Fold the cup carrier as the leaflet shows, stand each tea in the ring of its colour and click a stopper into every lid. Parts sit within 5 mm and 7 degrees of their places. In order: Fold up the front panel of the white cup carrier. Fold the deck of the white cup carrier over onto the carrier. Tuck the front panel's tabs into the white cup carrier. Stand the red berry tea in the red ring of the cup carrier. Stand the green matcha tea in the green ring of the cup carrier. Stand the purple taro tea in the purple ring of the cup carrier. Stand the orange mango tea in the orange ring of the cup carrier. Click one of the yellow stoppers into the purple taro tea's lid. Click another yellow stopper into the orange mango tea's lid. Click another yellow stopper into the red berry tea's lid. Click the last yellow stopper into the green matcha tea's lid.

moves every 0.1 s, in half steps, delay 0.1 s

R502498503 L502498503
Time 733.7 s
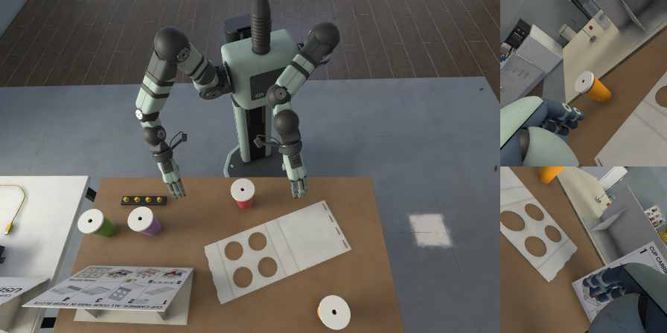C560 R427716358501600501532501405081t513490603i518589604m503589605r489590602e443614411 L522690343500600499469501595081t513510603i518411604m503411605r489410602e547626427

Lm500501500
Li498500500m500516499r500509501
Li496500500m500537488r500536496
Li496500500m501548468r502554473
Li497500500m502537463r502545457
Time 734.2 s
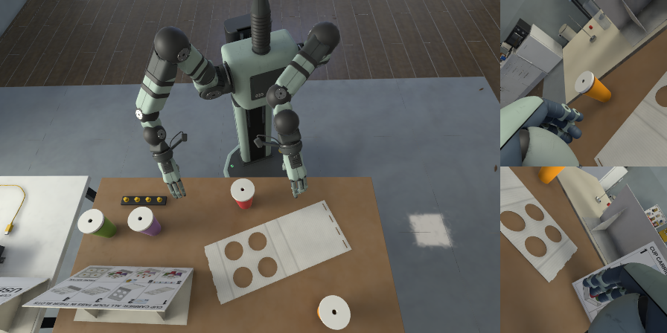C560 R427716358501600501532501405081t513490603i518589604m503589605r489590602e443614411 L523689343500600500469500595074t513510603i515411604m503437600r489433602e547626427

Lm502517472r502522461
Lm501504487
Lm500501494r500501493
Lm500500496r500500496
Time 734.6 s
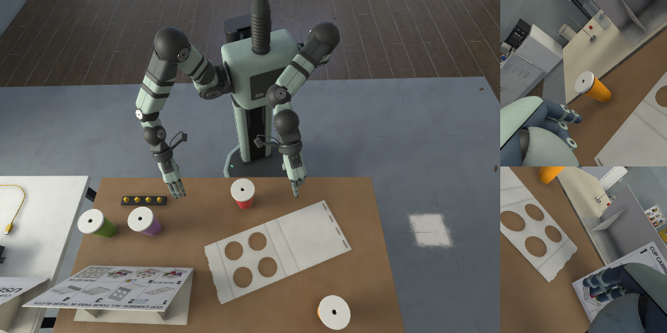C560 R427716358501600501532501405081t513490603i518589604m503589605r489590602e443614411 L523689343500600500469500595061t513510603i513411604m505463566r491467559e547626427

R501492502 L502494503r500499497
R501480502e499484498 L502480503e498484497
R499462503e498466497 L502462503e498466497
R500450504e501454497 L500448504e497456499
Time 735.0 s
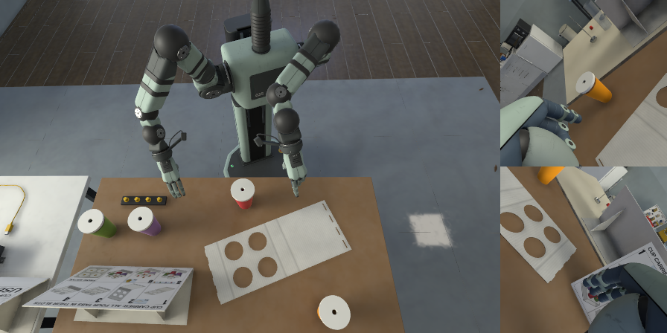C560 R427713357501600501532501405081t513490603i518589604m503589605r489590602e443613412 L523687343500600500469500595061t513511603i513411604m505463563r491466556e547625427

R502446503e503454501 L500448504e497456499
R502448503e503454501 L502448503e497458499
R501452502e499458498 L502454503e496460498
R501462502e496462493 L501464502e500462496
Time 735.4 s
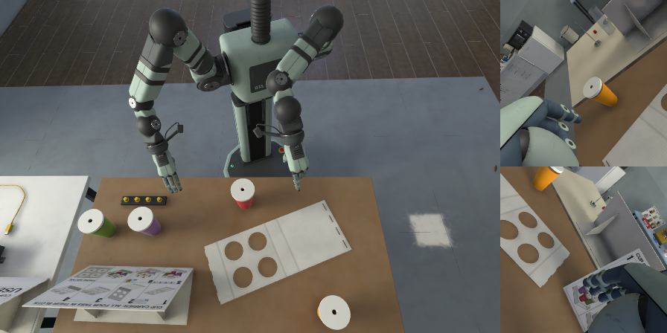C560 R427702358501600501532501405081t513490603i518589604m503589605r489590602e444603413 L523676343500600500469500595061t513511603i513411604m505463563r491466556e547615427

R501478502e493474488 L501480502e500472493
hold
R502500503
L502498503
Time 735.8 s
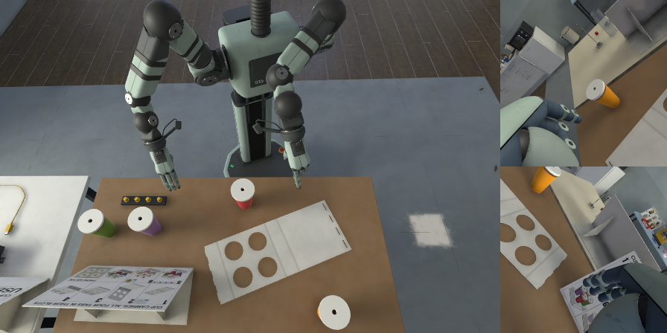C560 R427699357501600501532501405081t513490603i518589604m503589605r489590602e443597411 L522673343500600500469500595061t513511603i513411604m505463563r491466556e547609427

hold
hold
Le505508492
Le513514483
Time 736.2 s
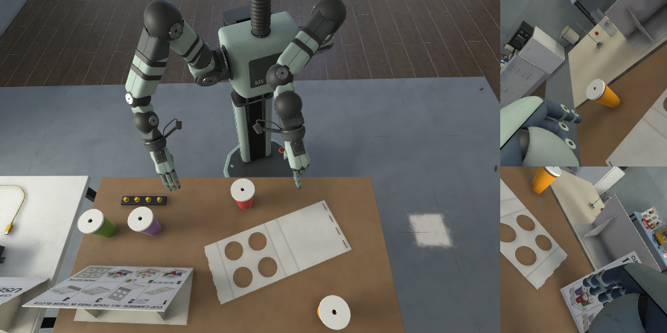C560 R427699358501600501532501405081t513490603i518589604m503589605r489590602e443597411 L523672343500600499469501595061t513511603i513411604m505463563r491466556e547609427

L501498502e519520477
Le519522477
hold
hold
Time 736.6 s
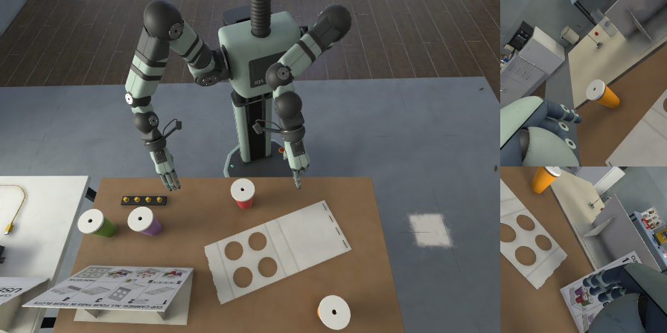C560 R427699357501600501532501405081t513490603i518589604m503589605r489590602e443597411 L523673343500600500469500595061t513511603i513411604m505463563r491466556e551612423

hold
hold
hold
hold
B502496504
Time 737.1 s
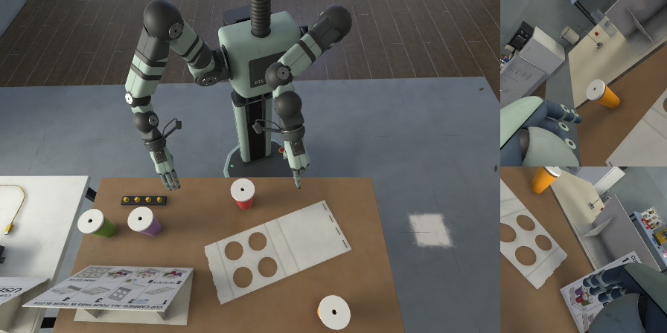C560 R427699358501600501532501405081t513490603i518589604m503589605r489590602e443597411 L522672343500600500469500595061t513511603i513411604m505463563r491466556e551613423

B507488512
B514478522
B521468532
B527459541
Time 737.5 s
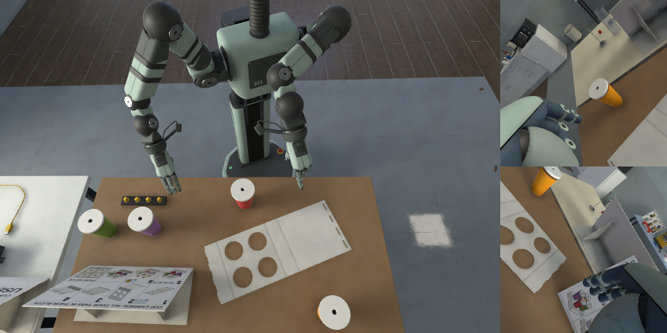C560 R428698353500600500535500406081t513490603i518589604m503589605r489590602e442597405 L524672341500600499466501594061t513511603i513411604m505463563r491466556e549613420

B532453548
B536448553
B538446556
B538445558
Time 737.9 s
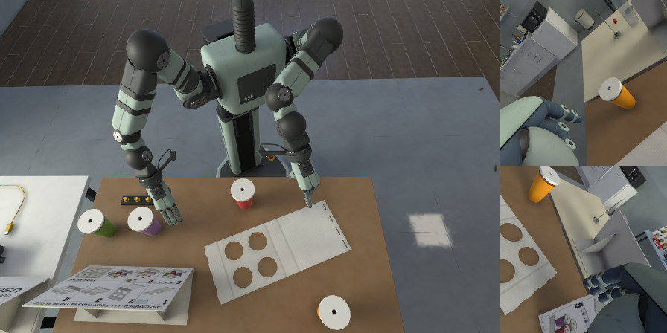C560 R431699324501600501547501412081t513490603i518589604m503589605r489590602e438597380 L528673326500600500454500589061t513511603i513411604m505463563r491466556e543613409

B537445557
B536447554
B533452549
B528459543
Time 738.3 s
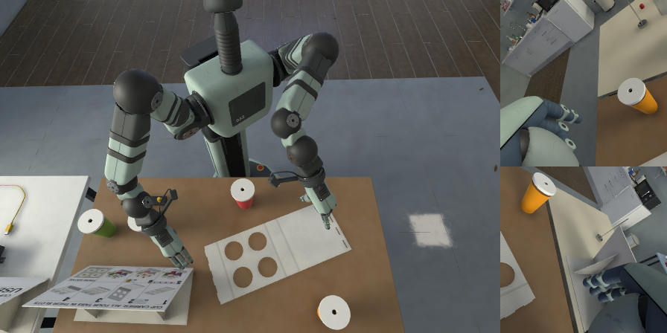C560 R440699296500600501559501419081t513490603i518589604m503589605r489590602e439597349 L535673312500600500441500581061t513511603i513411604m505463563r491466556e538613395

B523466535
B517474526
B510484516
hold
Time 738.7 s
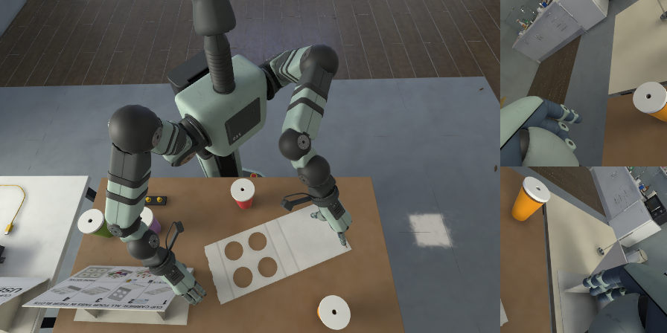C560 R450699274500600501568501427081t513490603i518589604m503589605r489590602e443597330 L543673301500600500432500573061t513511603i513411604m505463563r491466556e536612386

hold
hold
hold
hold
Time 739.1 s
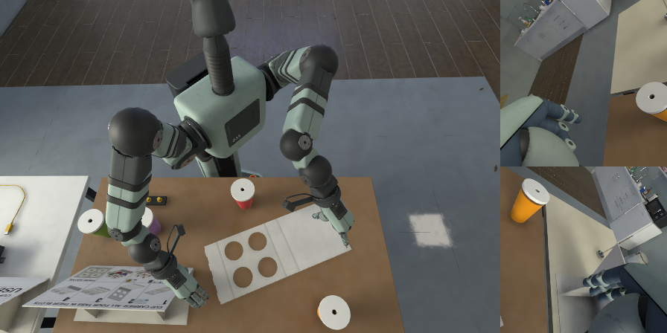C560 R452698272500600501570501428081t513490603i518589604m503589605r489590602e443597328 L544672300500600499431501572061t513511603i513411604m505463563r491466556e536612385

hold
hold
hold
hold
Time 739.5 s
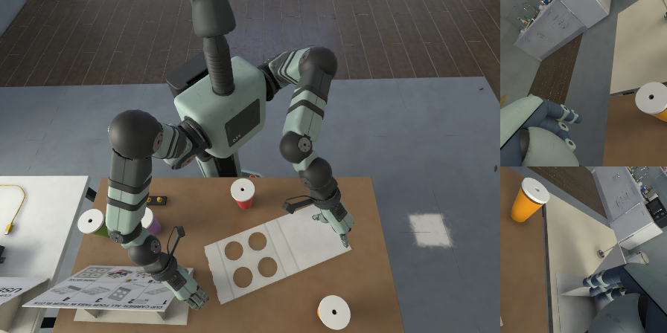C560 R452699271500600501570501428081t513490603i518589604m503589605r489590602e443597327 L544673300500600500431500572061t513511603i513411604m505463563r491466556e535613384

R506514513517524497500e540512485 L477544509500506500500t500498501i500502501
R510534520533550492500e558520477 L454592509500514500500t500495501i500504501
R515544521541560491500 L441616507500518500500t500484504i500515504m500500498r500500498
R515544521541562491500 L441614507500516500500t500498501i500501500m500500499r501500500
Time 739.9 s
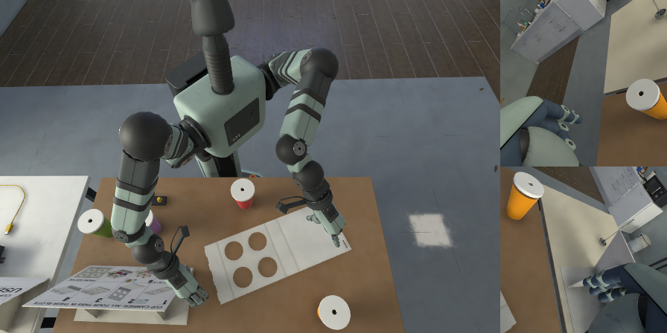C560 R452701273502600509561506421081t513490603i518589604m503589605r489590602e449599325 L541679301500600500433500574060t513510603i513412604m505463563r491466556e537615383

R510542524541562491500 L439612511500516500500t500498500i500499499m500500501
R507542526539562491500 L440612513498516501500t500501498i499497498m500500501r500500501
R508542528539562491500 L440612513498516501500i500499498
R509542527541562491500 L442612512500516500500t500497497i500500496e503578458
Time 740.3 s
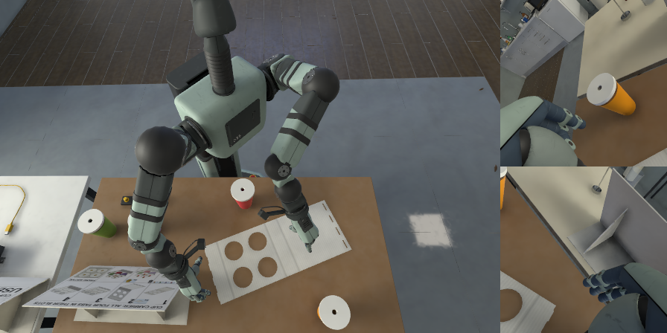C560 R455710278518592534523530407081t513490603i518589604m503589605r489590602e454603320 L529703302500600500442500582050t513504605i513420607m505463562r492466555e537624376

R511542526541562491500 L443612511500518500500t500496493i500504491e515600458
R511544526541562491500 L444612508498518501500t500495492i500507488e518616464
R511546531540562490500 L442612509498516501500t500493490e513626471
R510548532539562491500 L442610509498516501500i500503494e508634479
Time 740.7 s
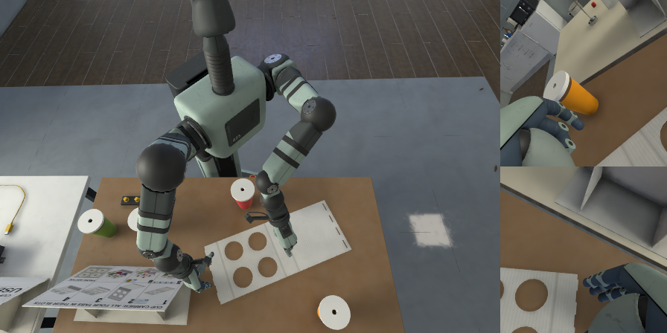C560 R459720284545576546481559422081t513490603i518589604m503589605r489590602e453608314 L515730304500600500454500589040t513497600i513426599m505463562r492466556e538643368

R509554534540560492500 L442610509500516500500t500495494i500504496e504640491
R511560533541560491500 L446612507500514500500t500495497i500505498e494636501
R508560528539560491500 L460608503498508501500i500501500e486624511
R502558522535554493500 L471596499498504501500t500493499i501506499m500500499r500500499e481602516
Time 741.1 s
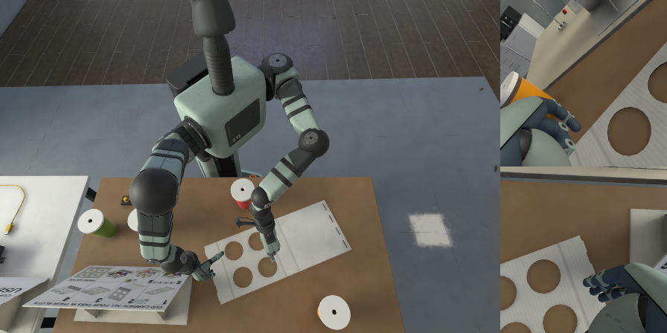C560 R462731291570559541458580457081t513490603i518589604m503589605r489590602e448616304 L503754305500600500464500593031t513491592i513432592m505463562r492466556e538671365

R497564514523534496500 L487558501t500499499i500501499m500501500r500501500e487562513
R494568506 L495520503i500501499m500501500r500501500
R494546501500502500500 Lm500500501
R498516501 Lt500501500
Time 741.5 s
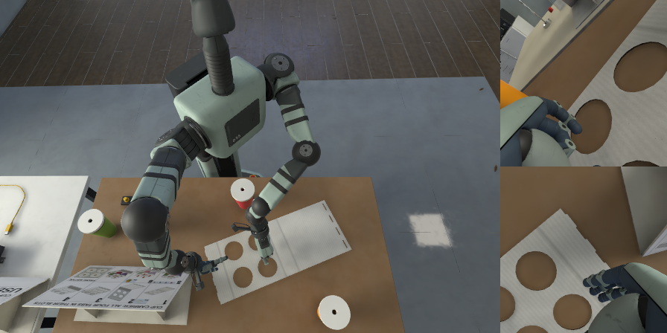C560 R462745293581550530453587483081t513490603i518589604m503589605r489590602e441630295 L500767305500600500466500594026t513487590i513434591m505464562r492467556e536685368

Lm500499500r500499500
hold
hold
hold
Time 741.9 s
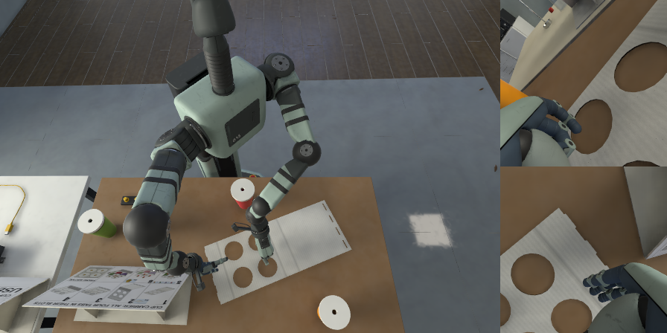C560 R462747293581550530453587483081t513490603i518589604m503589605r489590602e441632294 L500767305500600500466500594027t513488590i513434591m505463563r492466556e536685368

R499498503 L499498503
L500498504
R499496505
hold
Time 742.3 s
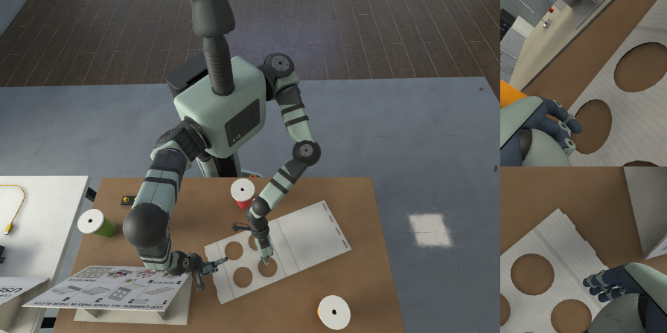C560 R461747293581550530453587483081t513490603i518589604m503589605r489590602e441632294 L500767305500600500466500594027t513488590i513434591m505463562r492466556e536685368

R500498504
hold
L499512503e498514504
L502538503e497540514
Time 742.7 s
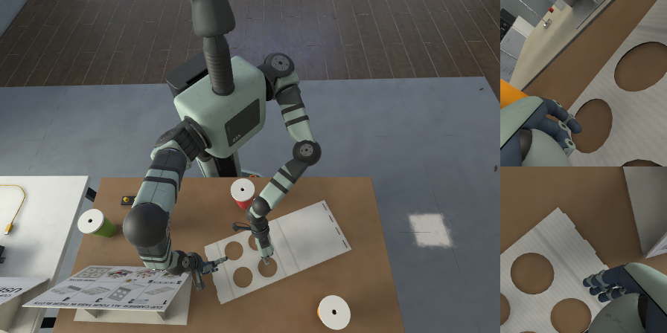C560 R461747293581550530453587483081t513490603i518589604m503589605r489590602e441631294 L500767305500600500466500594027t513488590i513434591m505463562r492466556e537685368

L503550505e494550517
L501544506e492540514
L500526504e492522507
hold
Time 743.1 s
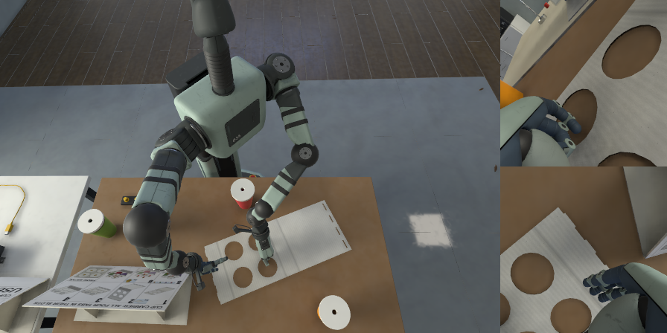C560 R461747293581550530453586483081t513490603i518589604m503589605r489590602e441631294 L500776305500600500465500594027t513488590i513434591m505463562r492466556e536693371

L502510503
hold
Li500499501
hold
L502508503t501499500i500501501
L502504503t501496500i500504501
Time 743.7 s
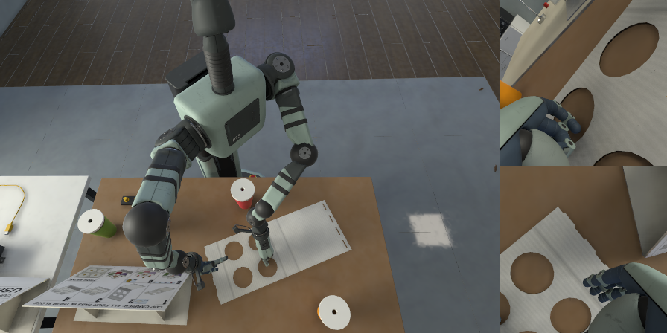C560 R461747293581550530453587482081t513490603i518589604m503589605r489590602e441632294 L500776305500600500466500594027t513488590i513434591m505463562r492466556e536693371

L502500503
Lt501496500i501505501
Li500504501
L500498507t500498500i500504500
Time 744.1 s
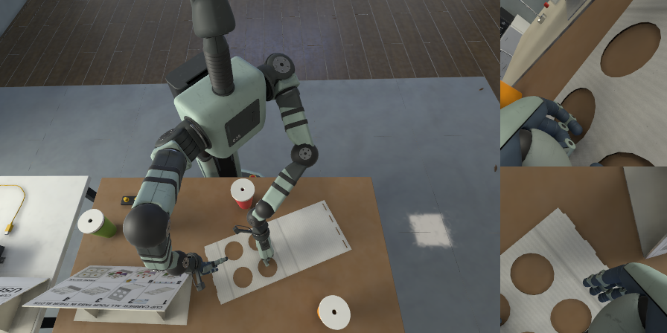C560 R461747293581550530453587483081t513490603i518589604m503589605r489590602e441632294 L500776305500600500465500594022t514484590i514437591m505463562r492466556e536693371

Li500505500
Lt500498500
Lt500497500i500504500
Lt500499500i500500501
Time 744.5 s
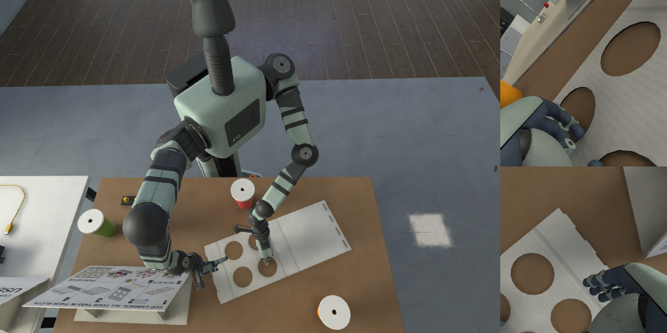C560 R461747293581550530453587483081t513490603i518589604m503589605r489590602e441631294 L500776305500600500466500594017t514482590i514442591m505463562r492466556e536693371

Lt501496499i501504499m500500499r500500499
L499500503t501491497i502509496m500500497r500500497
Lt501488496i502512495
L499498503m500500497
L502496503t501487495i502513494m500500497r500500498
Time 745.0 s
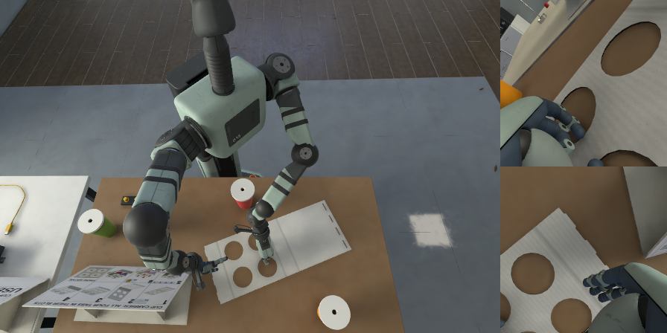C560 R461747293581550530453587483081t513490603i518589604m503589605r489590602e441631294 L500776305500600500466500594016t514481591i514442592m505463560r492466553e536693371

L513494506r500500498
L525494511t501487495m500500497r500500498
L535494516
L539496518m500500498r500500498
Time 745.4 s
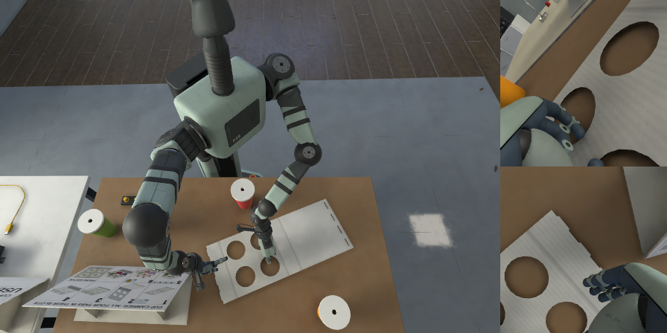C560 R461747293581550530453587483081t513490603i518589604m503589605r489590602e441631294 L504775306500600500466500594016t514481591i514442592m505463556r492466551e539692372

L539496518m500500498
R499502503 L536498518
R499526503 L523498512m500500498r500499498
R502552503
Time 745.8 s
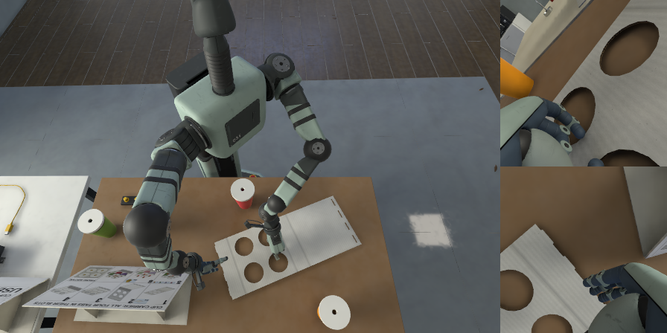C560 R461747293581550530453587482081t513490603i518589604m503589605r489590602e441632294 L512775310500600500465500594016t514481591i514442592m505463554r492466549e546690374

R502566503
R500562504
R500538504 L499496503m500499499r500499499
R501512506 L500492504
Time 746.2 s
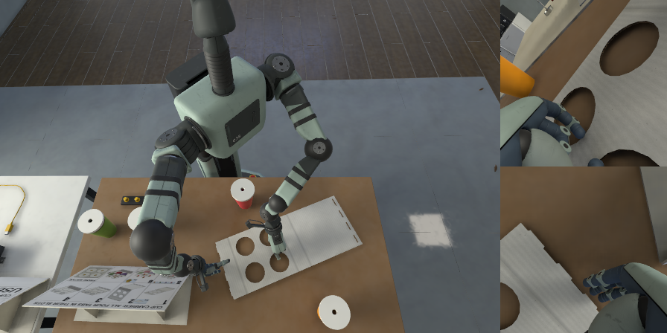C560 R462759293581550530453587483081t513490603i518589604m503589605r489590602e440643290 L512775309500600500466500594016t514481591i514442592m505463553r492465548e547690374

L502484503
R500498504 L501480502
L499478503
L499478503
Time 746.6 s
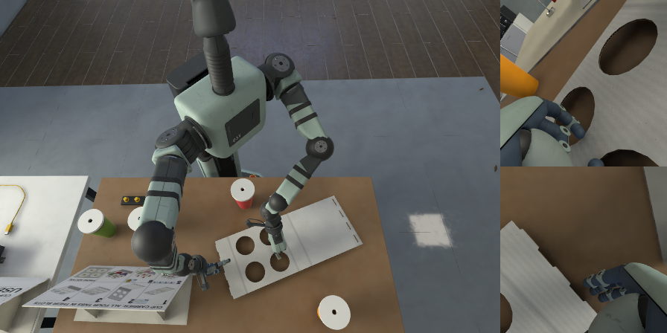C560 R462761294581550530453587483081t513490603i518589604m503589605r489590602e440645289 L512772310500600500466500594017t514481591i514442592m505462552r492464547e548689374

L501476502
L499476503e504498502
L499484503
hold
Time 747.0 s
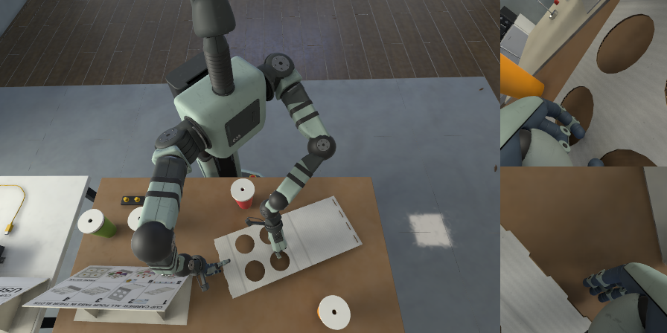C560 R462761294581550530453587483081t513490603i518589604m503589605r489590602e440645289 L512767310500600500466500594017t514481591i514442592m505462552r492464547e549687374

hold
hold
R530496510e524500502
R555496518500498500500e544498504 L500502504t500490497i502510496
R545496517 L502516503t500497499i500504499
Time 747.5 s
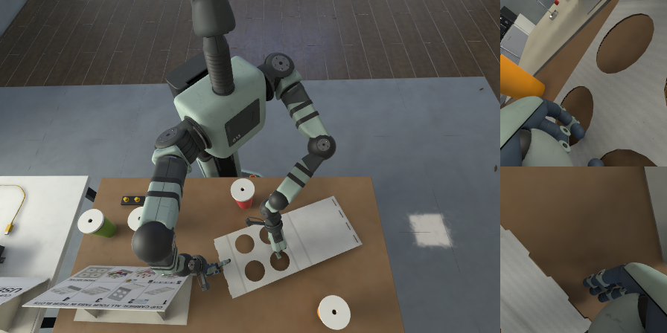C560 R464761294581550530453587483081t513490603i518589604m503589605r489590602e441645289 L512767309500600500466500594017t514481591i514442592m505462552r492464547e550687375

R520498509 L502530503t500501500i500499500
L498524501
Lt500502500i500498500
L498496504t500502500
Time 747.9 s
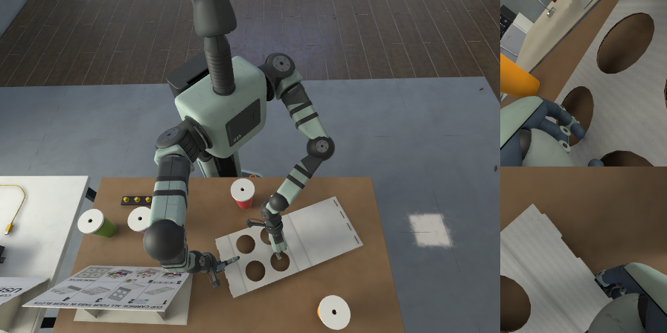C560 R470761296581550531453586482081t513490603i518589604m503589605r489590602e446645290 L512772310500600500466500594017t514482591i514442592m505462552r492464547e548689375

R499498503 L500490504t500497500i500502500m500501510r500502509
L502484503t500493500i500505500
L501482502t500490500i500505500
L499486503t500491499i500505500m500500503
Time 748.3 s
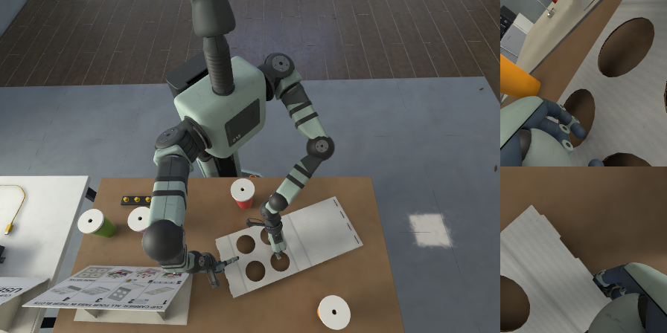C560 R470761296581550531453587482081t513490603i518589604m503589605r489590602e446645290 L512770310500600500466500594015t514480591i514443592m505463559r492466553e549688375

Lt501498499i501505500
L499502503i501505500
L501512502t500501500
L499524503t500499500
